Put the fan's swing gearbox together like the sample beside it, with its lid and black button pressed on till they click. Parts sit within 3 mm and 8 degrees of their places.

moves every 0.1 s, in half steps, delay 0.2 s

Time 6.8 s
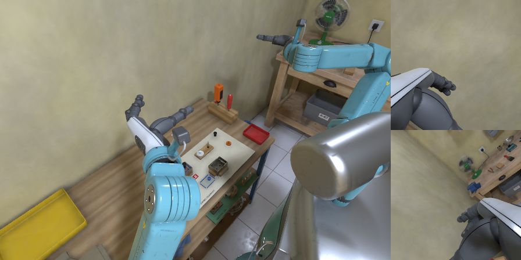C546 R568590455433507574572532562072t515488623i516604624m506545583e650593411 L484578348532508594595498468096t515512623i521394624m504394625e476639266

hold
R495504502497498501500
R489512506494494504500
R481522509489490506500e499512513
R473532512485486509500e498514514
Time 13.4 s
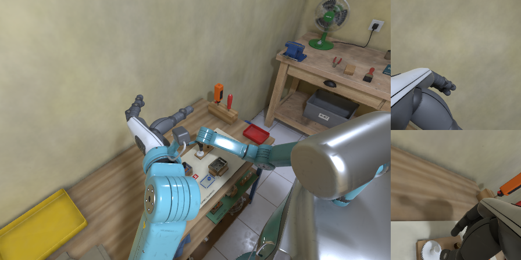C546 R505733448500600500497500600013t516526623i516564624m506544574e575697400 L484578348532508594595498468096t515512623i521394624m504394625e476639266

R496516494t500505499i500495499m500500499
R493526490t499496501i499505501m500500501e502500505
R495534491500502500500e503498508
R497534497t499497501i499504501
R499526497t500504500i500497500m500500499
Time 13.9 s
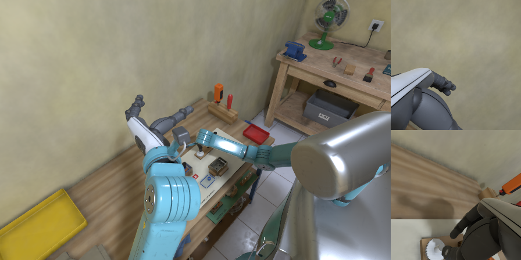C546 R504736447500600500497500600007t516531623i516562624m506543573e575697400 L484578348532508594595498468096t515512623i521394624m504394625e476639266

R499514497t500502500i500499500m500500501
Rt500502500m500500501
Rt500505499i500496499m500500499
Rt500503500i500497500m500501500
Rt500503500
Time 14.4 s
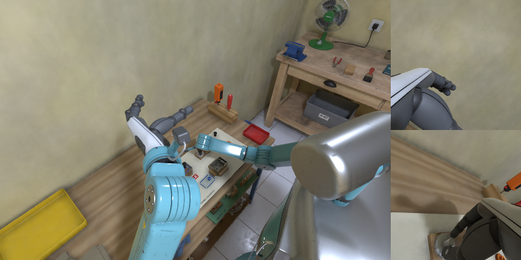C546 R504742446500600500498500600009t515530624i516565625m506543574e575697400 L484578348532508594595498468096t515512623i521394624m504394625e476639266

Rt500502501i500498501m500500501
Rt500503500i500497500
Rt500504500i500496500
Rt499500500i501495500
Rt500501500i500499500
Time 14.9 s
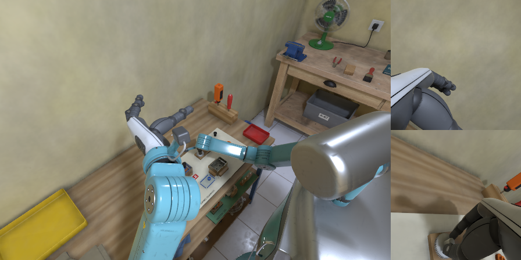C546 R504742446500600500498500600002t515535624i516560625m506544574e575697400 L484578348532508594595498468096t515512623i521394624m504394625e476639266

Rt501505498i501496498m500500498
Rt501510497i501493497m500500497
Rt501510497m500500497
Ri501492498m500500497
Rm500500497
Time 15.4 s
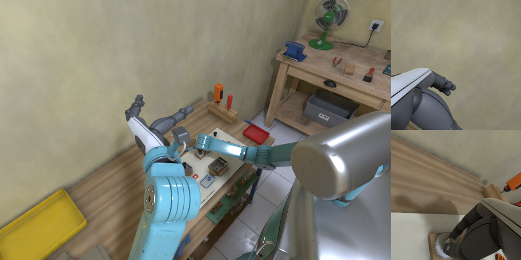C546 R504742446500600500498500600000t515536624i516558625m506544573e575697400 L484578348532508594595498468096t515512623i521394624m504394625e476639266

R500494500m500500497
R500480500m500500497
R507462494
R517448481m500500497
R534446458
R553454436m500500497
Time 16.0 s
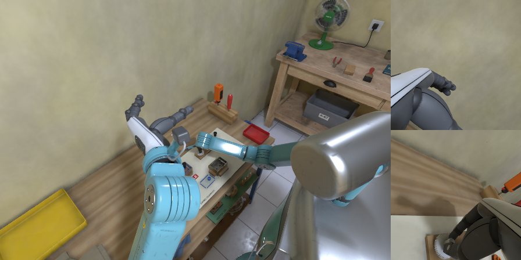C546 R504737446500600500498500600000t515536624i516558625m507544568e575697401 L484578348532508594595498468096t515512623i521394624m504394625e476639266

R569464421
R574472415e557532482
R565490424i501492497m500501498
R548518443
R528534467
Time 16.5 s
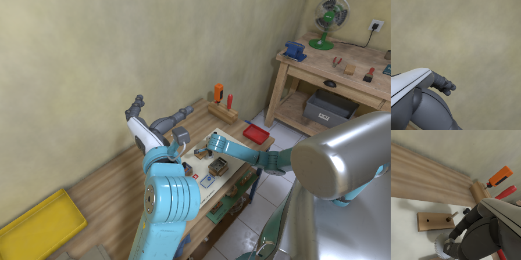C546 R518726429499600501498499600000t515536624i516558625m507544564e587705397 L484578348532508594595498468096t515512623i521394624m504394625e476639266

R511534485
R502524496
R500512500498500499500
hold
hold
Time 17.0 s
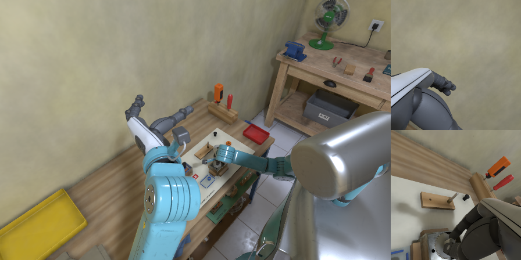C546 R525732421500600500498500600001t515536624i516558625m507545563e594709393 L484578348532508594595498468096t515512623i521394624m504394625e476639266

hold
R500504500
R498508499
R499512497
R499510497
R500510500
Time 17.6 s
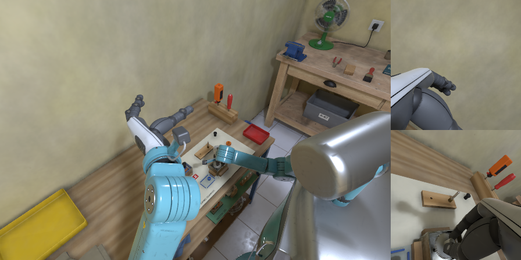C546 R525733421500600500498500600001t515536624i516558625m507545563e594709393 L484578348532508594595498468096t515512623i521394624m504394625e476639266

R500510500
R500512500
R500510500
R500510500
R500510500
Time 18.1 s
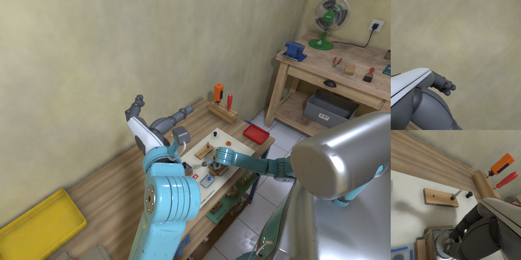C546 R525736421500600500498500600001t515536624i516558625m507545563e595709392 L484578348532508594595498468096t515512623i521394624m504394625e476639266

R500510500
R500510500
R500510500
R500510500
R500510500
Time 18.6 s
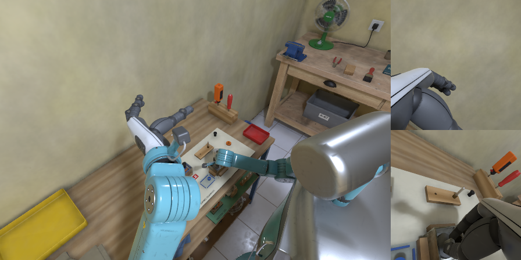C546 R525739421500600500498500600001t515536624i516558625m507545563e596709391 L484578348532508594595498468096t515512623i521394624m504394625e476639266

R500510500
hold
R500502500
hold
hold
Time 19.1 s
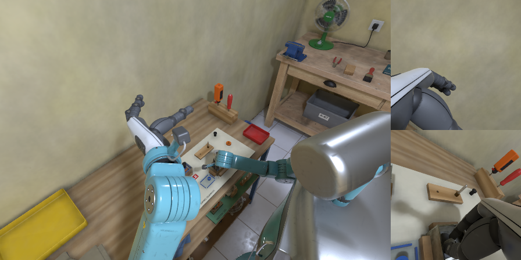C546 R525741421500600500498500600001t515536624i516558625m507545563e596710391 L484578348532508594595498468096t515512623i521394624m504394625e476639266

Rt501504499i501496499
Rt500501500i500500501
R500498500t500499500i500501500
Rt500498500i500501500
Rt500498500i500502499
Rt500498500
R500500500
Rt500498500m500499505
R500496500i499501500m500499504
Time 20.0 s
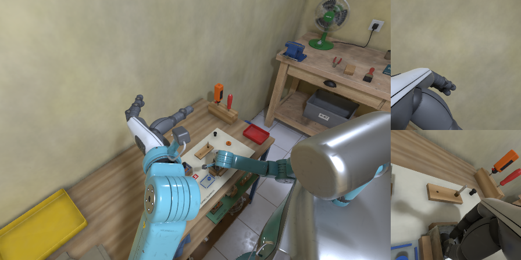C546 R525741421500600500498500600005t515533624i516561625m507545563e596710391 L484578348532508594595498468096t515512623i521394624m504394625e476639266

R500484500m500499508
R501468503501500503500t500495500i499505500m500500505
R501454512500504509500
R503450528501506518500m500500502
R505462553501508527500m499500502e525496522
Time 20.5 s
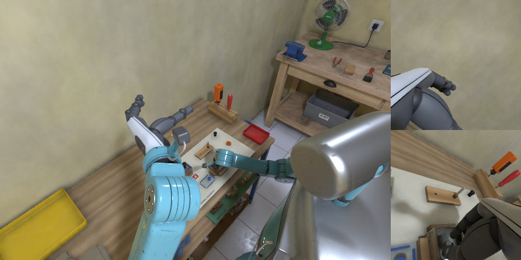C546 R525737421499600500498500600008t515530624i515563625m507544570e596710391 L484578348532508594595498468096t515512623i521394624m504394625e476639266

R505480572500510533500m499500502e538496524
R504494583501512536500m500500502e541498516
R503500585503514537500m500500502e539498511
R504504583504512535500
R504504579505512533500
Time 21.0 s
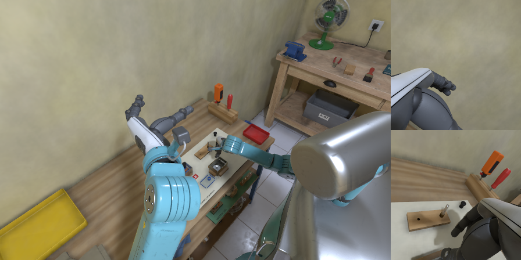C546 R524729436475597501506500600013t515527624i515567625m506544573e602709396 L484578348532508594595498468096t515512623i521394624m504394625e476639266

R503504567505510528500
R503504552505508522500
R502502534504506515500
R502500521502504510500
hold
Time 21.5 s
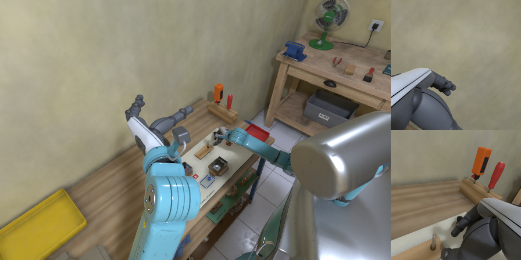C546 R524730455451587508516500599014t515527624i515567625m506544574e609708397 L484578348532508594595498468096t515512623i521394624m504394625e476639266

hold
R500502500
hold
hold
hold
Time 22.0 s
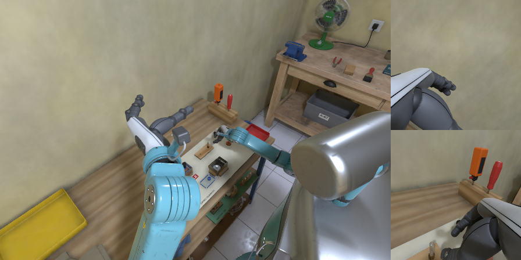C546 R524730457447584509517500598014t515527624i515567625m506544574e610708397 L484578348532508594595498468096t515512623i521394624m504394625e476639266

R489500500
R480502500
R467506500
R462514502
R468522503
R481526503t500503500i500498500
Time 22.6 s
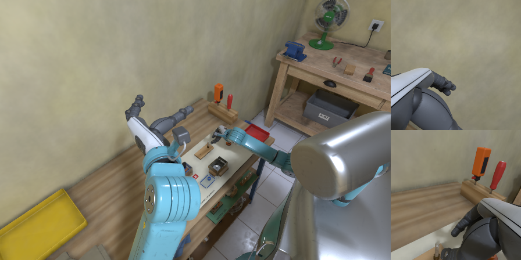C546 R521730457447584509517500598014t515527624i515567625m506544574e606708397 L484578348532508594595498468096t515512623i521394624m504394625e476639266

R491522500t500505500i500496500
R496514498
R498506499t500501500i501500500
Rt501504499i501496499m500500499
Rt500501500i500498500m500499500
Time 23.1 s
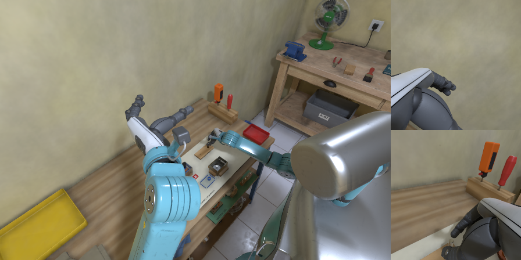C546 R516735458447584509517500598009t515530624i515565625m506544574e601708396 L484578348532508594595498468096t515512623i521394624m504394625e476639266

Rt500502500m500500499
Rt500505499i500496499m500500497
Rt500503500i500497500m500500501
Rt500503500i500497500
Rt500502501i500498501m500500502
Rt500503500i501497500
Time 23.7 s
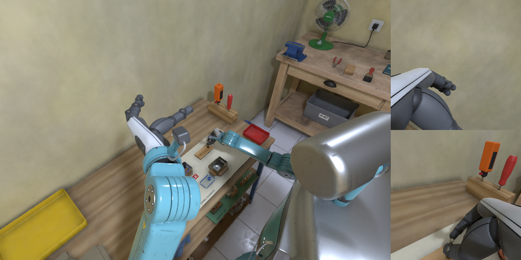C546 R515736458447584509517500598001t515536624i516560625m506543572e601708396 L484578348532508594595498468096t515512623i521394624m504394625e476639266

Rt500504500i501496500
Rt499500500i500498500
Rt500504499i500496499m500500499
Rt501508497i501493497m500500497
hold
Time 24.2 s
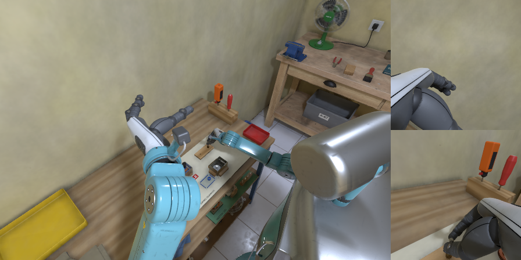C546 R515736458447584510517500598000t515537625i516557626m506543574e601708396 L484578348532508594595498468096t515512623i521394624m504394625e476639266

Rt501509498i501493498m500500497
Rm500500497
Rt501507498m500500497
Ri501492497m500500497
hold
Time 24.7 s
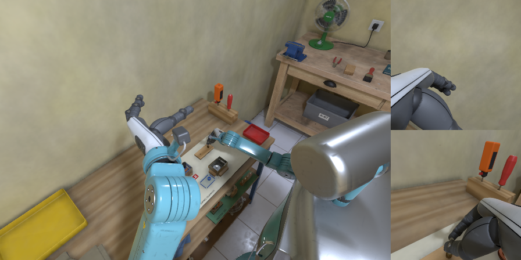C546 R515736458447584510517500598000t515539625i516557626m506543570e601708396 L484578348532508594595498468096t515512623i521394624m504394625e476639266

R500494500m500500497
R500482500
R502466495499498502500t500508497i501493498m500500497e508496510
R507450484499496502500
R517448462500492500500
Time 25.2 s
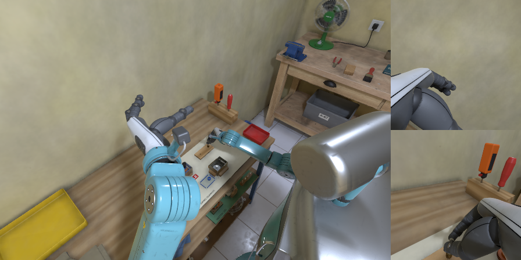C546 R515733458447584509517500599000t516538624i516556625m506544566e601708396 L484578348532508594595498468096t515512623i521394624m504394625e476639266

R529456436500490500500m500501498
R536466420500488500500
R538472412500488500500e552510473
R539482410500488500500
R539494410498488499500
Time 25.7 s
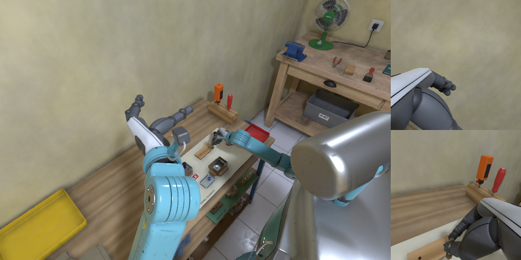C546 R521723446446584506511500599000t515539624i516557625m507545563e609709394 L484578348532508594595498468096t515512623i521394624m504394625e476639266

R531512426498490499500
R517536457500492500500
R507546484
R502540496498498499500
R501522498
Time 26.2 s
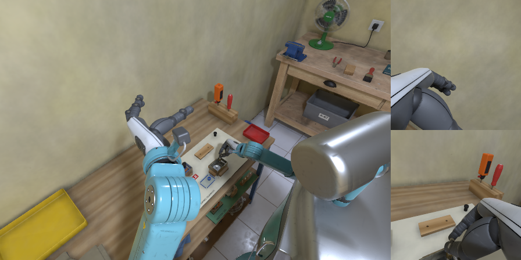C546 R529725426446584501501499600000t515539624i516557625m507545563e622711385 L484578348532508594595498468096t515512623i521394624m504394625e476639266

R500510500
R500502500
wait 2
R500502500
R499506502
R499508502e504498506
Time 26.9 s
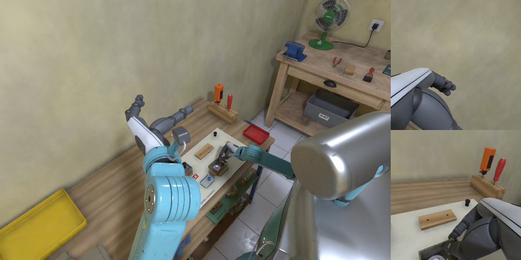C546 R530729425446584500500500600000t515539624i516557625m507545563e624711383 L484578348532508594595498468096t515512623i521394624m504394625e476639266

R499508502
R499510502t502507498
R500510500
R500510500
R500510500
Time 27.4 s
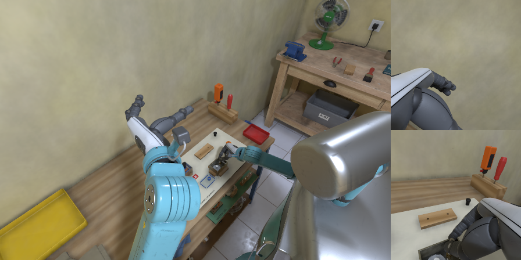C546 R529731426446584500500500600000t515539624i516557625m507545563e624711384 L484578348532508594595498468096t515512623i521394624m504394625e476639266

R500510500
R500510500
R500500500500500500500
hold
hold
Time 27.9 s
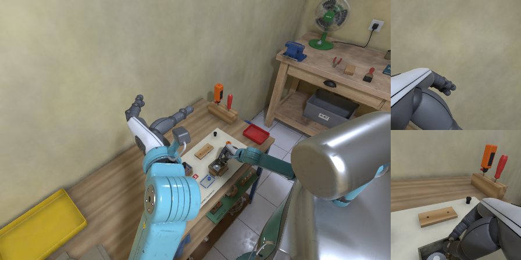C546 R529733426446584500500500600000t517538624i516556625m507545563e625711383 L484578348532508594595498468096t515512623i521394624m504394625e476639266

hold
hold
hold
R500496500t499507498
R500494500
R500494500
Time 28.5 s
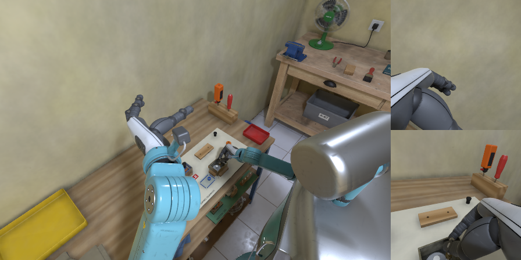C546 R529733426446584500500500600000t517538624i516556625m507545563e625711383 L484578348532508594595498468096t515512623i521394624m504394625e476639266

hold
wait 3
R501502503
R501506503
R499510502
R500512500
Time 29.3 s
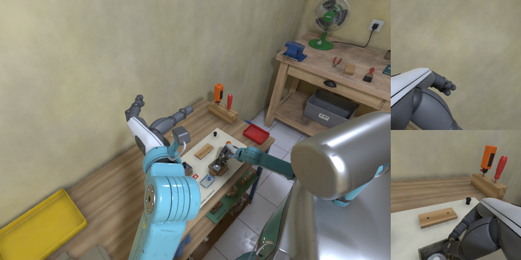C546 R529732426446584500500500600000t516538624i516556625m507545563e624711383 L484578348532508594595498468096t515512623i521394624m504394625e476639266

R500510500
R500510500
R500510500
R501508498
hold
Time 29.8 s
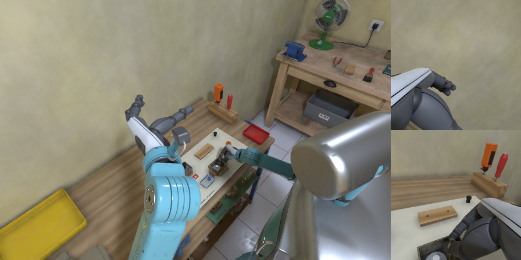C546 R529735426446584500500500600000t516538624i516556625m507545563e625711383 L484578348532508594595498468096t515512623i521394624m504394625e476639266

R500502500
hold
hold
R500500500t500506498i501494498
Rt500502499i500498499
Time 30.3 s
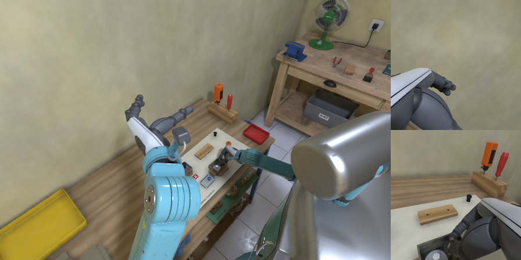C546 R529736426446584500500500600000t516538624i516556625m507545563e625711382 L484578348532508594595498468096t515512623i521394624m504394625e476639266

Rt500499500i500501500
R500500500t500499500i500501500
Rt500498500i500502500
Rt500497500i500502500
Rt500494500i499506500m500500502
Rt500494500m500500504
Rt500495500m500499504
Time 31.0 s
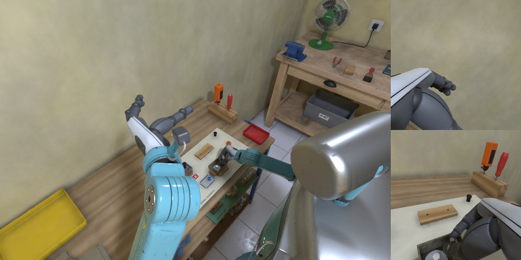C546 R529735426446584500500500600002t515535624i516559625m507545563e625711382 L484578348532508594595498468096t515512623i521394624m504394625e476639266

Rm500499507
hold
Rm500501504
Rm500500502
R500494500m499500502
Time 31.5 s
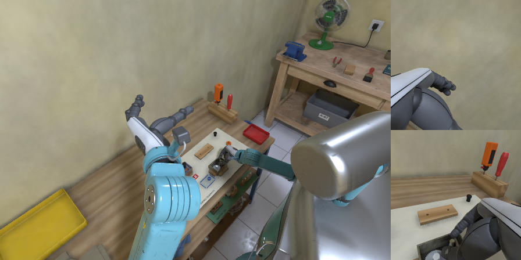C546 R529735426446584500500500600009t515530624i515564625m507543571e625711382 L484578348532508594595498468096t515512623i521394624m504394625e476639266

R500484500
R504472506500502500500t500496500i500504500m500500502
R515462516502508501500
R528470530501514503500i500503500m500500501
R545494551500520504500e522494505
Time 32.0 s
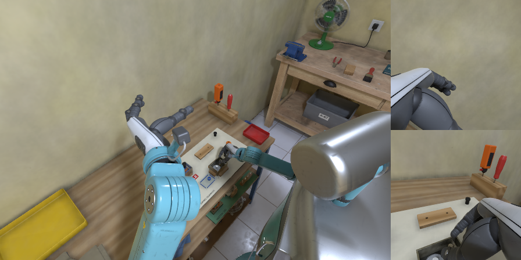C546 R530731427446584501502500600012t515528624i515566625m506544574e625711383 L484578348532508594595498468096t515512623i521394624m504394625e476639266

R555516562500524504500e531490503
R560528567501524503500
R560532567501524503500
R558534566502524505500
R554532560502522505500
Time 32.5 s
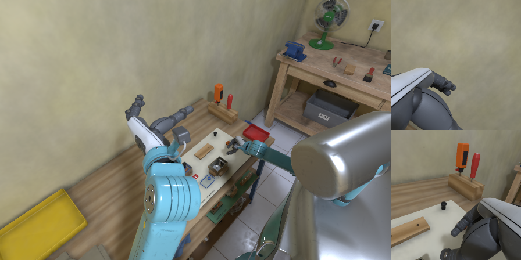C546 R543732442444582512520500598015t515526624i515568625m506544574e630710383 L484578348532508594595498468096t515512623i521394624m504394625e476639266

R545526551501518503500e512498499
R534518537502514501500e507498503
R523512526502510501500
R515508516502508501500
R506504507
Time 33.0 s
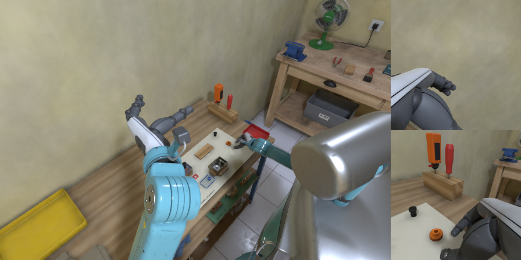C546 R554739455444580521535500594015t515526624i515568625m506544574e634709382 L484578348532508594595498468096t515512623i521394624m504394625e476639266

hold
hold
hold
R490500508
R478500519
R464504532498500499500
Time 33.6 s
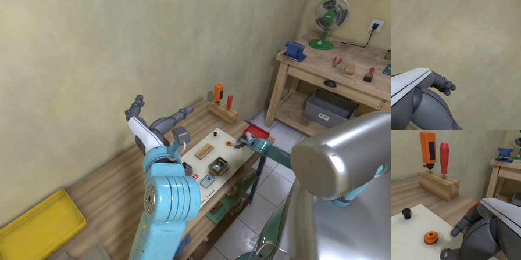C546 R556740457445580524538499592015t515526624i515568625m506544574e634709382 L484578348532508594595498468096t515512623i521394624m504394625e476639266

R456508539
R462518535
R475526522e475500517
R490526508
R497518503
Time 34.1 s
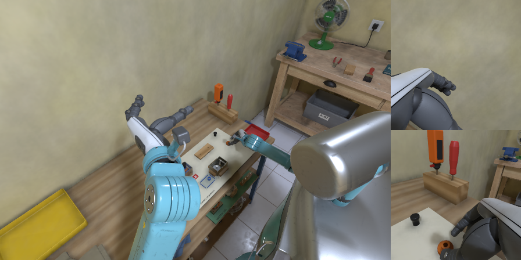C546 R547742465445580523538500592015t515526624i515568625m506544574e624710388 L484578348532508594595498468096t515512623i521394624m504394625e476639266

R500510500
hold
hold
R500500500t500503500i500497500
Rt500505500i500495500
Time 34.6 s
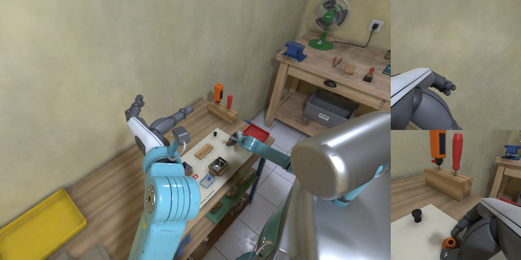C546 R546746466445580523538500592015t515526624i515568625m506544574e622710389 L484578348532508594595498468096t515512623i521394624m504394625e476639266

Rt500505500i500495500
Rt500505500i500494500
Rt500504500i501494500
Rt500504500i501494500
Rt500499500i501494500
Rt500503499i500496498m500500499
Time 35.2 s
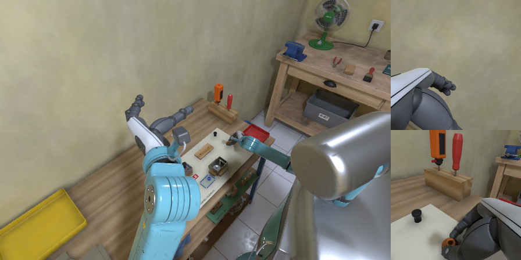C546 R546746466445580523538500592007t516531624i515562626m506544574e622710389 L484578348532508594595498468096t515512623i521394624m504394625e476639266

Rt500504499i500496498m500500497
Rt500508498i500495498
Rt500507499m500500497
Rm500500497
R500500500
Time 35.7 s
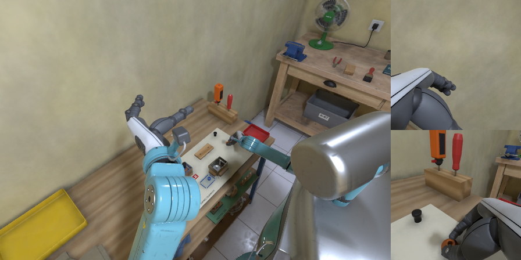C546 R546746466445580523538500592005t516531625i516559626m506544572e622710389 L484578348532508594595498468096t515512623i521394624m504394625e476639266

R500496500t500505499i501495499m500500498
R499484497500498500500
R498468495500494500500
R491458481500490500500
R484452462500484500500
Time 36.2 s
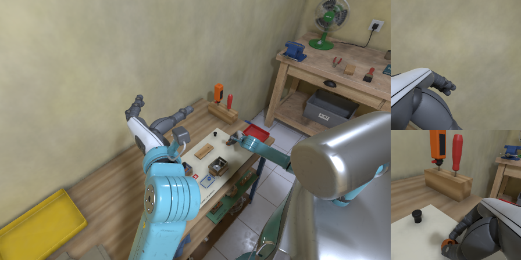C546 R546745466445580523538500592004t516532625i516559626m506544569e623710389 L484578348532508594595498468096t515512623i521394624m504394625e476639266

R476452441500480500500m500500501e520496500
R469454427500478500500e517496497
R466460419500478500500e510500492
R465462418500476500500e506502492
R465464418497476501500e501502492
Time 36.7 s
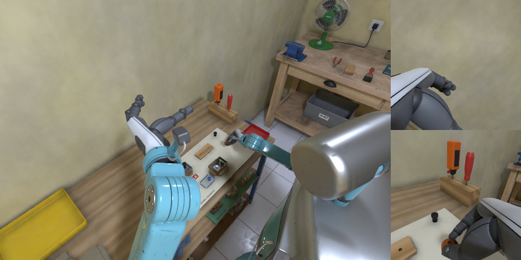C546 R541733454442580515524500597004t516532625i516559626m506544569e627709389 L484578348532508594595498468096t515512623i521394624m504394625e476639266

R465464416497476501500e497502492
R470478425500478500500e497504492
R476498441500482500500e500504489
R482514461500488500500e504502491
R491522481500492500500
